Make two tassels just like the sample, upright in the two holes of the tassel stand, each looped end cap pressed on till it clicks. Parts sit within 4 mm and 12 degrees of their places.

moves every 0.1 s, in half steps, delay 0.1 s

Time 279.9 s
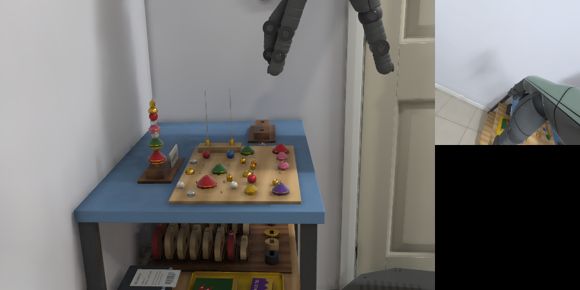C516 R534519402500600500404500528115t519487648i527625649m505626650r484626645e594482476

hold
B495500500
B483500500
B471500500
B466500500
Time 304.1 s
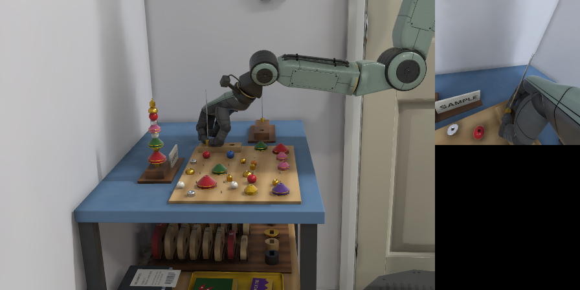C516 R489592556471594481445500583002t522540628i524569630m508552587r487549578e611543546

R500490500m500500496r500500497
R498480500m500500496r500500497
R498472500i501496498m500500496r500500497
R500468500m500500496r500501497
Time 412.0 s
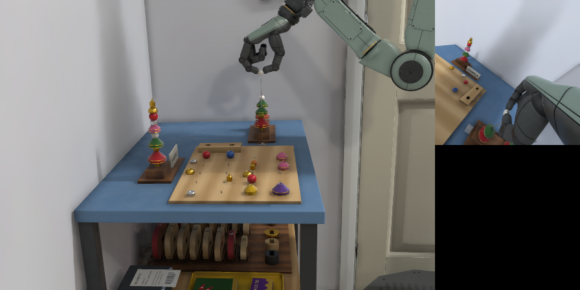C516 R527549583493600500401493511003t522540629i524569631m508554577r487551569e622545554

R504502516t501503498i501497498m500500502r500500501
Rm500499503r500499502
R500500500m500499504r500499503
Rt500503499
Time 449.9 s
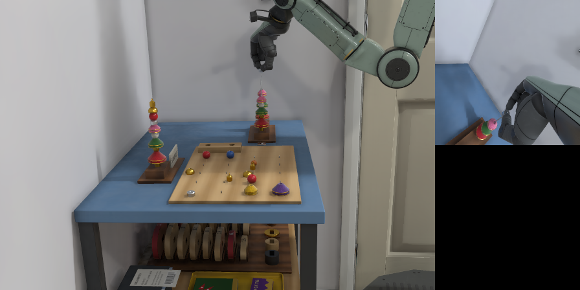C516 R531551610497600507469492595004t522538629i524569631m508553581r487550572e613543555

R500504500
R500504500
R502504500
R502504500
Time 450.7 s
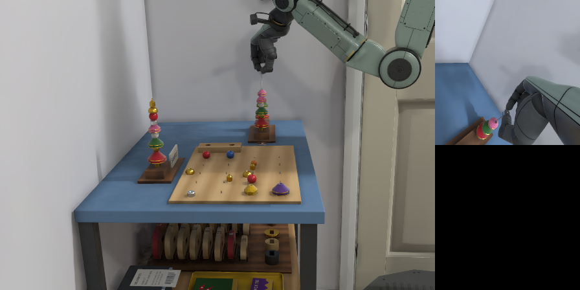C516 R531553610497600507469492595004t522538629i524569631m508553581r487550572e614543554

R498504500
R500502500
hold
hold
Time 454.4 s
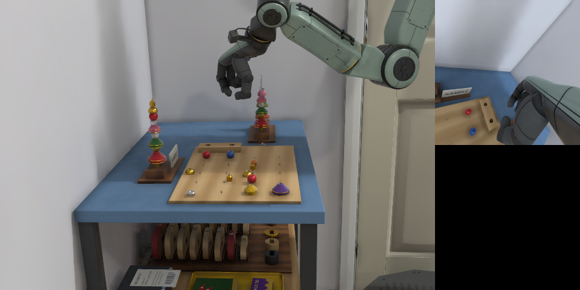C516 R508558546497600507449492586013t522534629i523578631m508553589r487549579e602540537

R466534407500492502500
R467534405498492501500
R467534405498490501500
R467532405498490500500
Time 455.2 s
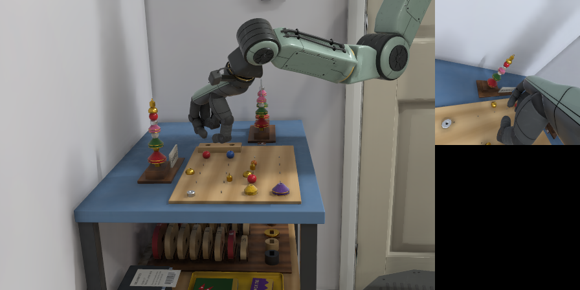C516 R491574501496600507437492577013t522534629i523578631m508553589r487549579e590531520

R467532409498490501500
R473538427498492501500
R480542448
R489542472498498501500
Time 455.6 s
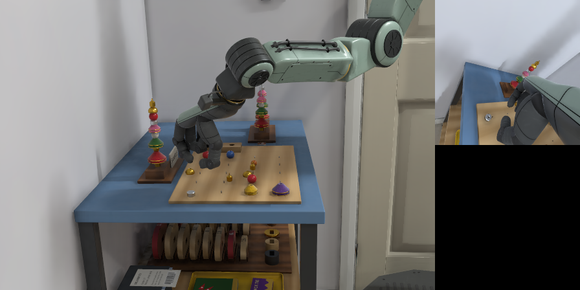C516 R485582482495600506432492573013t522534629i523578631m508553589r487549579e581522509

R496536493
R500520502
R500506502
hold
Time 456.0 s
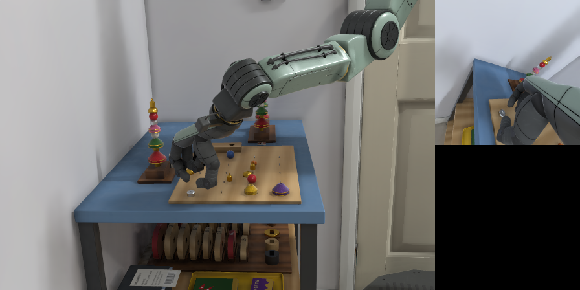C516 R483589478495600506431492572013t522534629i523578631m508553589r487549579e579518506

hold
R497506503
R492512506
R490516506
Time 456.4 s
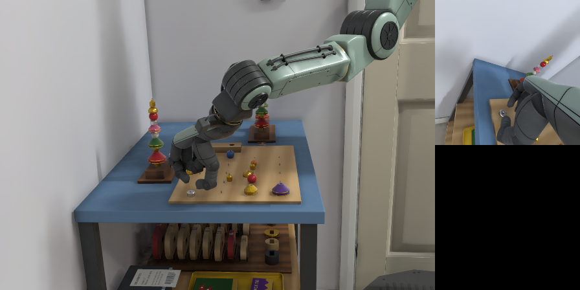C516 R483590479495600505431493572013t522534629i523578631m508553589r487549579e579518506

R493516502
R498514501
R498510501
R500510500
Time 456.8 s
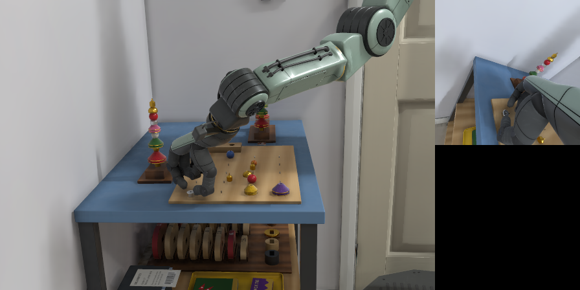C516 R481594479495600505431493572013t522534629i523578631m508553589r487549579e577516505

R500508500
R500506500
hold
R502500500
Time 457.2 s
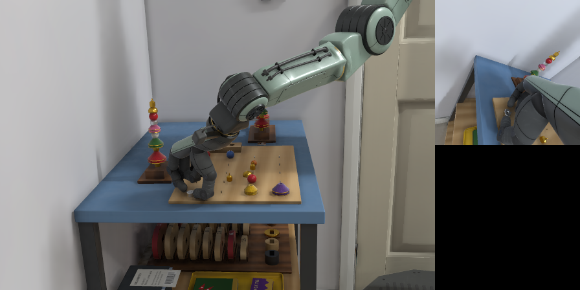C516 R481595479495600505431493572013t522534629i523578631m508553589r487549579e576516505

Rt500501500i500498500
Rt500504500i501495500
hold
Rt500504500i501495500
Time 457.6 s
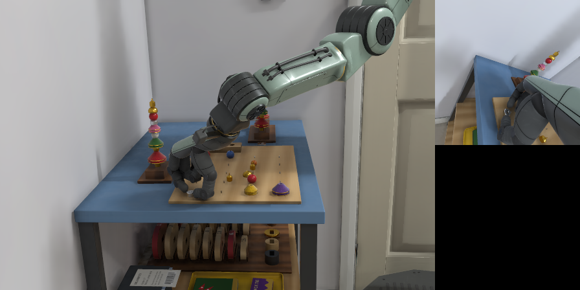C516 R481595479495600505431493572009t522536629i524575631m508553589r487549579e576516505

Ri500495500
Ri500495500
Rt500499500i500499500
Rt500500498i500499498m500500499
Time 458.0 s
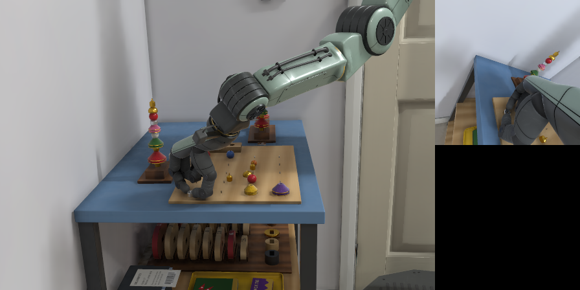C516 R481595479495600505431493572005t522538629i524570631m508553589r487549579e576516505

R500500500t500502498i500497498m500500496r500500496
hold
Rt500503499i500496499m500500496
Ri501496499m500500496r500500497
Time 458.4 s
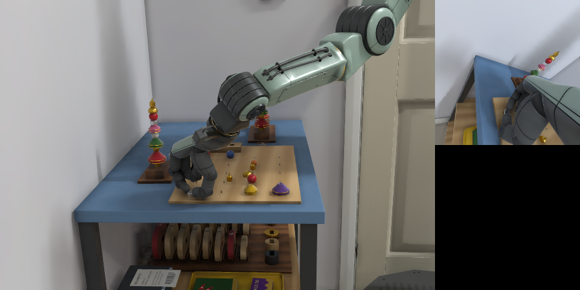C516 R481595479495600505431493572004t522538628i524570630m508553586r487549576e576516505

Rt501504499m500500496r500500497
R500494500m500500496r500500497
R500488500m500500496r500501497
R500474500t500505498i500495498r500501497
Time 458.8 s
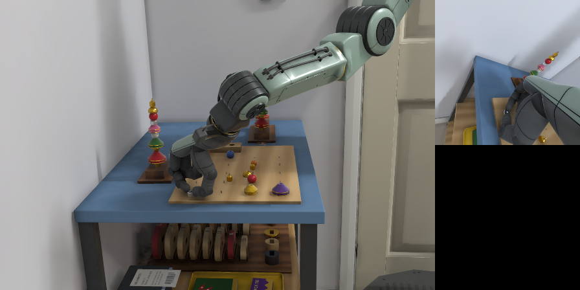C516 R481594479495600505431493572004t523538629i525569631m508553581r487549572e576516505

R500464500m500501497r500501497
R500462500
R500466500r499501498
R500480500
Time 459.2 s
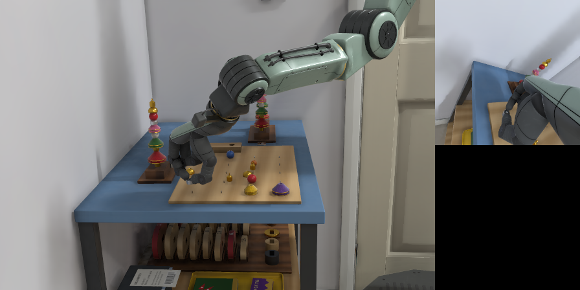C516 R481587479494600505431493572004t522538629i524569631m508554577r487550569e578518506

hold
hold
R507496514
R513488528500498500500
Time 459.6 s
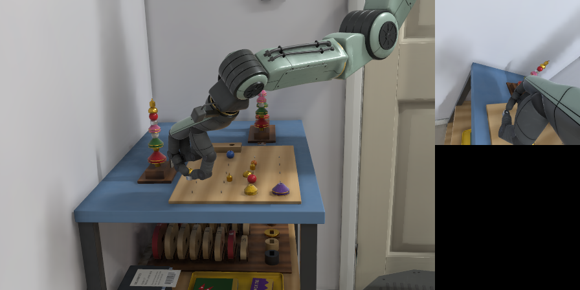C516 R482585479495600505431493572004t522538629i524569631m508554577r486551568e578518506

R523482549
R527478563
R533478574500498498500
R534474583502498499500
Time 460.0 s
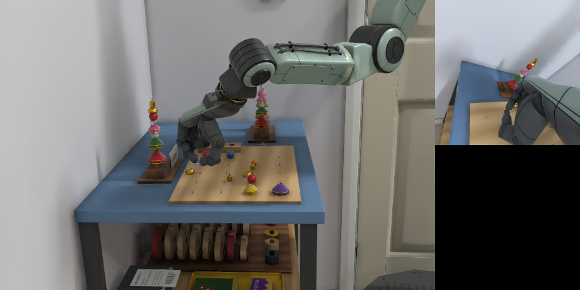C516 R487581491495600505431493572004t522538629i524569631m508554577r486551568e585527514

R537470588502498500500
R539470588500498500500
R539470590
R538470592502498499500
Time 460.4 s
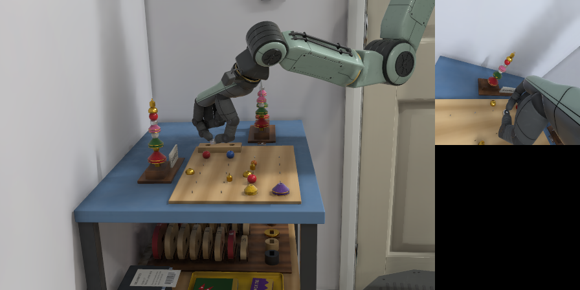C516 R495574510494600504429493570004t522538629i524569631m508554577r486551568e596536526

R538470592502498499500
R539470588
R541470589500498500500
R543470589
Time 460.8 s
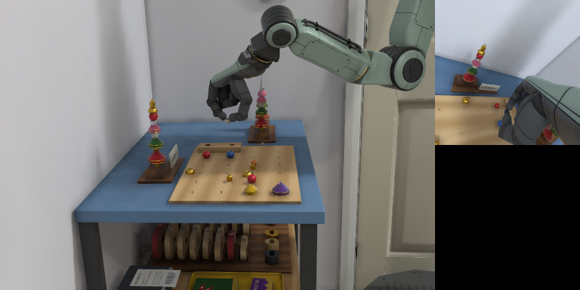C516 R504567530494600505428493569004t522538629i524569631m508554577r486551568e606541536

R541468589502498499500
R541466589502498499500
R541466591
R541466589
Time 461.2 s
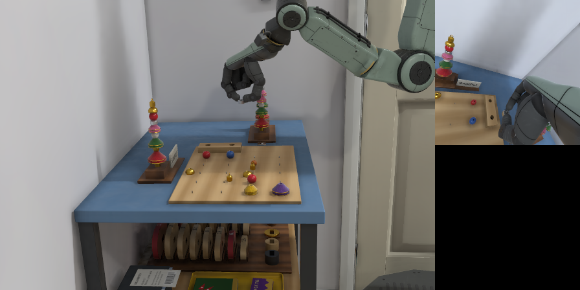C516 R513560550494600505427493568004t522538629i524569631m508554577r486551568e615544543

R539468588502498500500
R537470588
R536472586500498498500
R533472581
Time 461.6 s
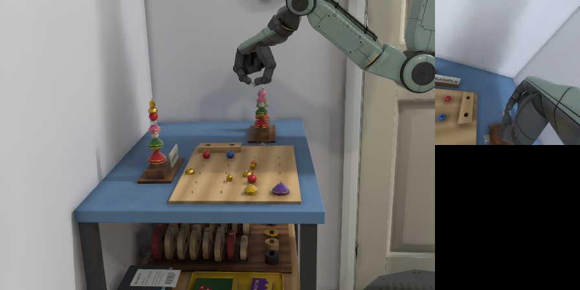C516 R521554567494600505426492567004t522538629i524569631m508554577r486551568e622545547

R528478569
R522486553502500500500
R517494539
R515498531
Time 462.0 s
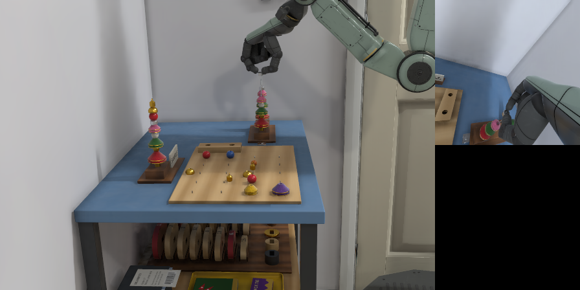C516 R527549584494600504425493566004t522538629i524569631m508554577r486551568e623545549

R512500519t501504499i501495497
hold
R500500502
Rt500503499i500497499m500499502r501500502
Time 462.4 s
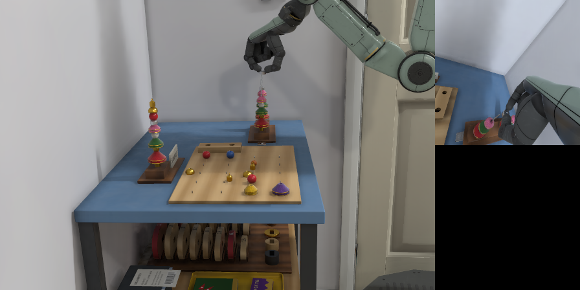C516 R529549587494600505425492566004t522538629i524568630m508554577r486551568e624545550

R500500500m500499503r501499503
R499502498m500499503r500499503
R497504497m500500503r500499503
R495504497
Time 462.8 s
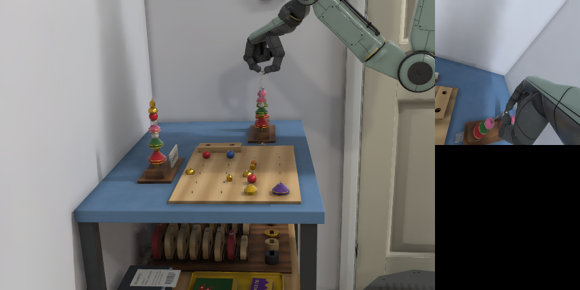C516 R529549587494600505425492566004t522538629i524568631m508553580r487550571e624545550

R495504495
R497504495
R499506498
R498506500
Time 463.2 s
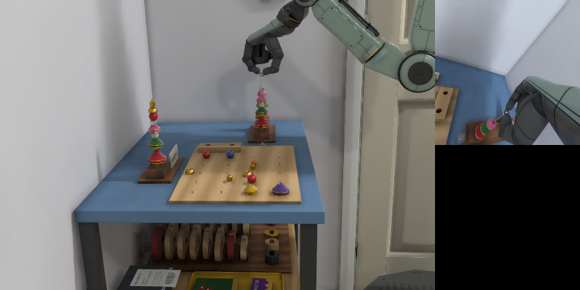C516 R528550586494600505425492566004t522538629i524568631m508553582r487550573e624545550

hold
R500502500
R500502500
R500504500
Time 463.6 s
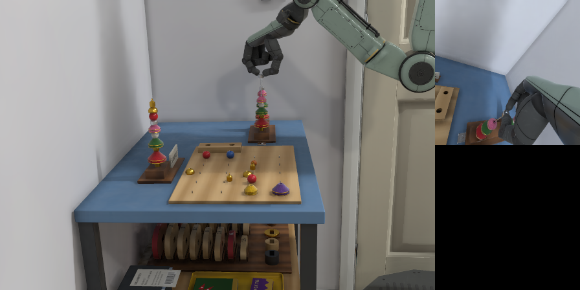C516 R528551586494600505425492566004t522538629i524568631m508553582r487550573e624545549

hold
R500502500
R502504500
R502504500
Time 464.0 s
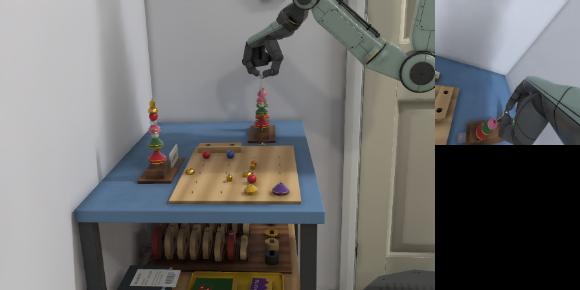C516 R528552586494600505425492566004t522538629i524568631m508553582r487550573e625545549

R500504500
R500506500
R500506500
R500504500
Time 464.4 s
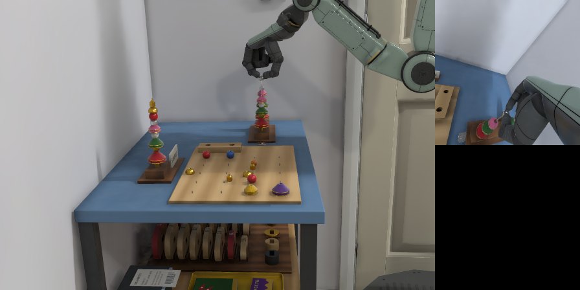C516 R528553586494600505425492566004t522538629i524568631m508553582r487550573e626545549

hold
hold
R500502500
R500514498
R500526498
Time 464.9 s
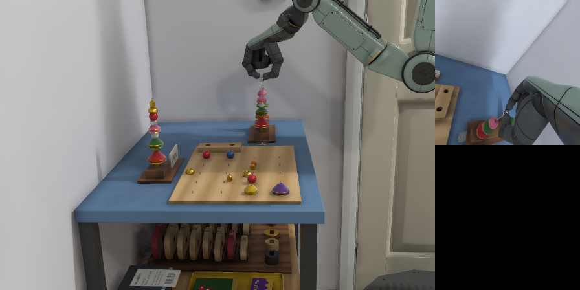C516 R528554586494600505425492566004t522538629i524568631m508553582r487550573e626545549

R502534500
R502538500t500502499i500498499
R500534500t500501500i500499500
R498522500t500499500i500501500
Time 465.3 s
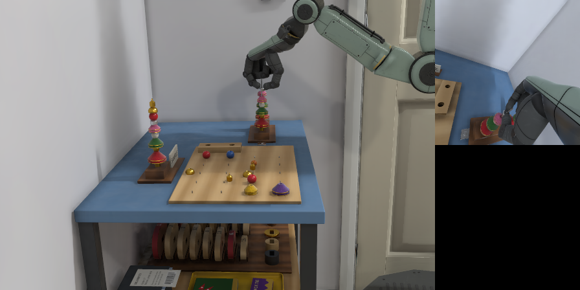C516 R528562586494600505425493566004t522538629i524568631m508553582r487550573e630546548

R498512500
R500506500t500498500i500502500
Rt500497500i499506500m500500503r500499503
Rt500494501i499509500m500499504r500499505
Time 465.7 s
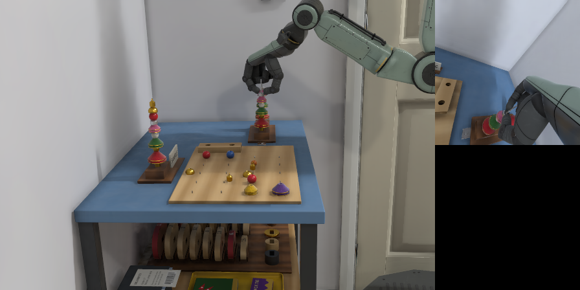C516 R528564586494600505425492566006t522537629i524570631m508553582r487550573e632546548

Rt500495500m500500506r500499505
Rt500498499m500500505r500500504
R500496500t500501499
R500484500
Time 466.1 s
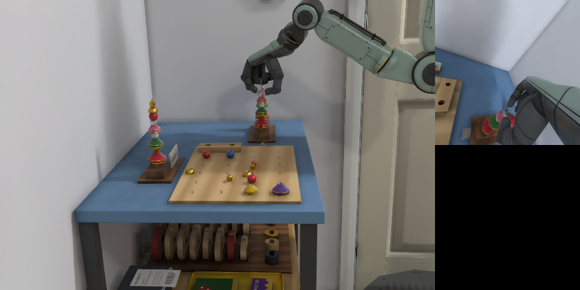C516 R528564586494600505425492566015t522532629i523578631m508552588r487548578e632546548

R498466500
R499442498
R499430489t500499500i499502499
R495458455
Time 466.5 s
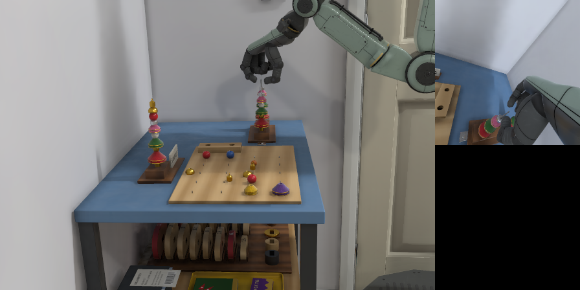C516 R528554586494600505425492566013t522533629i523579631m508552589r487549579e628545549

R489494423500502498500i500501500
R489520406
R488532402498502500500
R486538401498502500500
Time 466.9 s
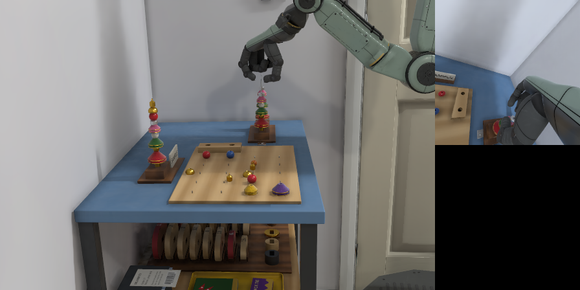C516 R526553572494600506426492567015t522533629i523580631m508552589r487549579e625545547

R486538401498502500500
R486536401498502500500
R485534403498502500500
R485534403498502500500
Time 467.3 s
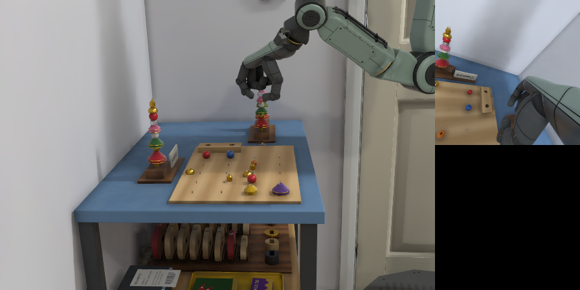C516 R523561550494600506428492568015t522533629i523580631m508552589r487549579e625545544

R484534401498502500500
R486536401498502500500
R490536402498502500500
R490536401
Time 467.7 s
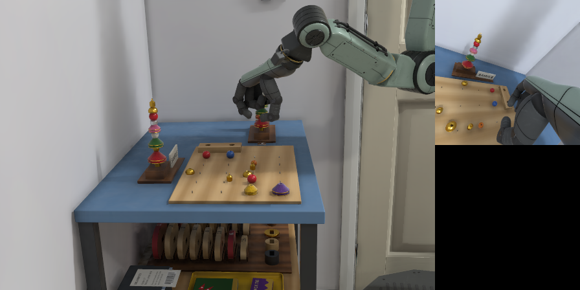C516 R520570525495600506429492570015t522533629i523580631m508552589r487549579e620544540

R488536400498502500500
R488538402
R489540406498502500500
R491544423
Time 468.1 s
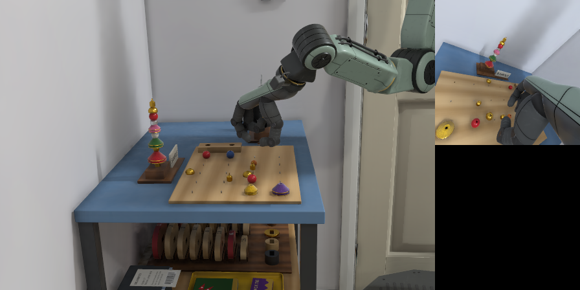C516 R517578503495600506431492571015t522533629i523580631m508552589r487549579e613542531

R493546445
R499542473498500501500
R500534492
R502520500
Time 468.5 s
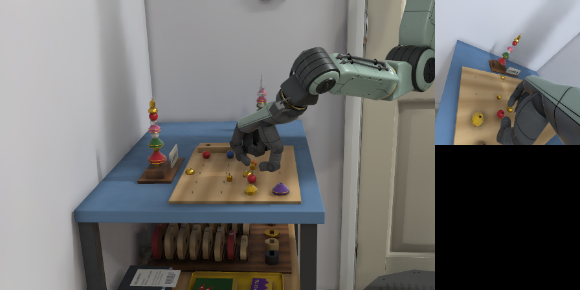C516 R516588493495600506431492572015t522533629i523580631m508552589r487549579e609540525

R502506500
R500500500
hold
R498500501
R493508504
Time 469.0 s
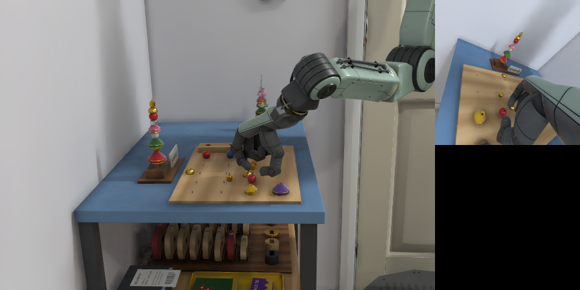C516 R516590493495600506431492572015t522533629i523580631m508552589r487549579e610540525

R488514505
R490516506
R495514503
R500514502
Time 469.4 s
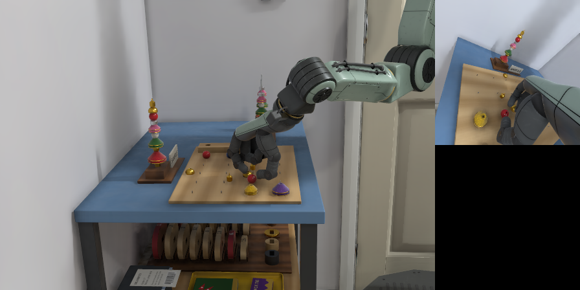C516 R514592494495600505431492572015t522533629i523580631m508552589r487549579e609540525

R500514500
R500516500
R500512500
R500506500
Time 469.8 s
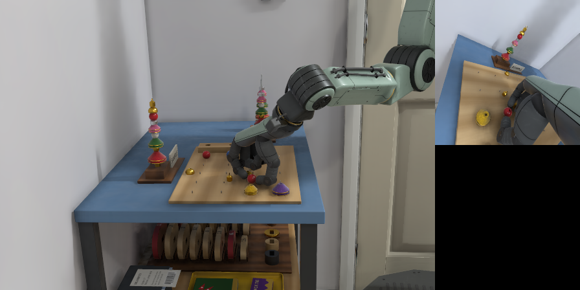C516 R514595494495600506431492572015t522533629i523580631m508552589r487549579e609540525

hold
Rt500501501i500498500
Rt500504501i500495500
hold
Rt501504500i501495500
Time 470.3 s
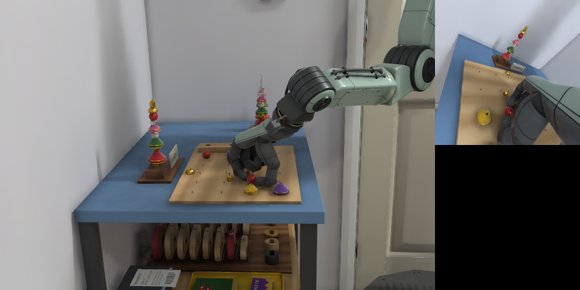C516 R514596494495600505431492572014t522533628i523579631m508552589r487549579e609540525

Ri501495500
Ri501495500
Rt500498500i500499499
Rt500501499i500498498m500500497r500500497
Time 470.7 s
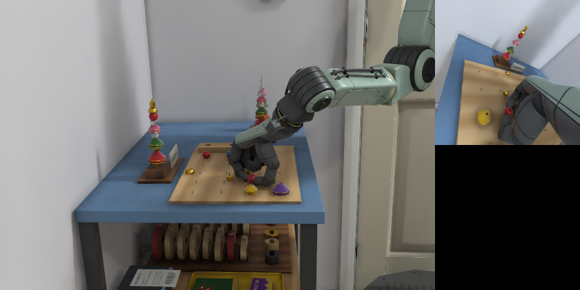C516 R514596494495600505431492572007t522537628i524573631m508552589r487549579e609540525

Rm500500496
Rt500503499i500496498r500500496
Rm500500496r500500497
R500496502m500500496r500500497
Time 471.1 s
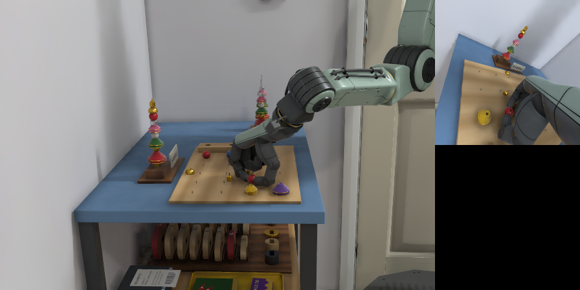C516 R514596494495600505431492572007t522537628i524573630m508553585r487549576e609540525

R500488502m500500496r500500497
R500474500m500500496r500501497
R500462500
R500462500m500501497r500501497
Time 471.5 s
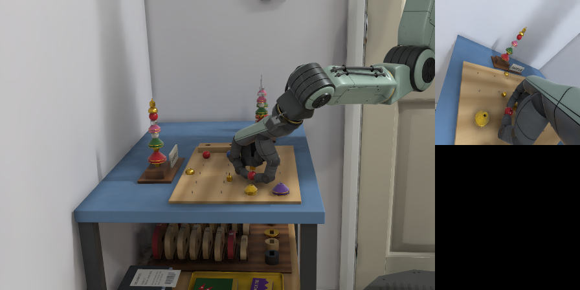C516 R514593494495600505431492572007t522537628i524573630m508553581r487549572e609540525

R500468500
R500480500
hold
hold
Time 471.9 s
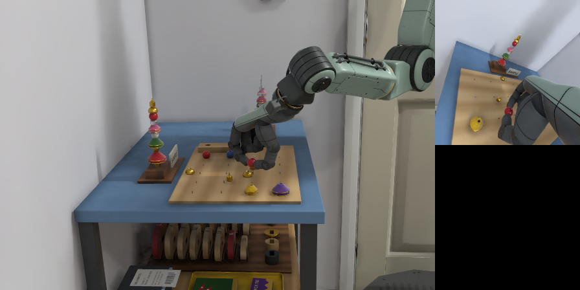C516 R514586494494600505431492572007t522537628i524573630m508554578r487550569e608540525

hold
R500492515
R504482532500498500500
R509468554500496500500
